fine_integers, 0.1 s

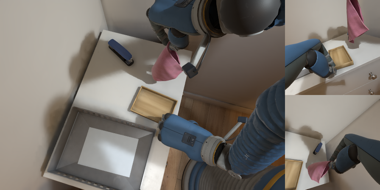R 726 177 297, 4 -18 -98, 98 22 0, 0, tips 26 63 197, 31 88 198, 11 72 102, -18 69 91. L 538 252 32, 32 -4 -95, -71 -67 -22, 0, tips 26 -62 198, 30 -88 200, 11 -72 101, -19 -69 90. Camera 469 417 817, 27 -15 -95, -49 -87 0
72595,17716,29746,18698,23437,-1733,0,2599,6279,19670,3092,8836,19845,1123,7224,10155,-1847,6874,9055,53834,25173,3157,-27391,12377,-4768,0,2625,-6183,19788,3001,-8770,20044,1097,-7163,10150,-1858,-6886,9039

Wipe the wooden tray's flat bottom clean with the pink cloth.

72597,17718,29756,18701,23436,-1734,0,2804,7171,19400,3192,8098,19599,1121,7232,10155,-1845,6878,9048,53840,25147,3087,-27377,12389,-4762,0,2651,-6984,19565,3113,-7871,19765,1095,-7167,10140,-1856,-6891,9030
